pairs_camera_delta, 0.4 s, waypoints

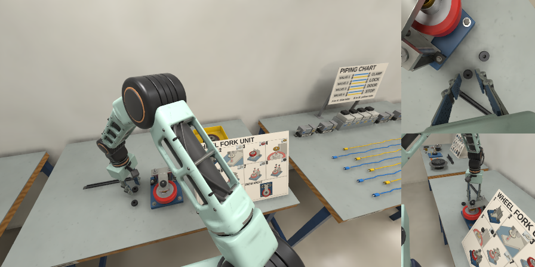R -307 241 752, 0 75 66, -35 62 -70, 42. Base. Camera 716, 0 -75 -66

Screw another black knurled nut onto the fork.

position x=+0 y=+9 z=+9 | base forward=+0 left=+0 turn_left=+0.0
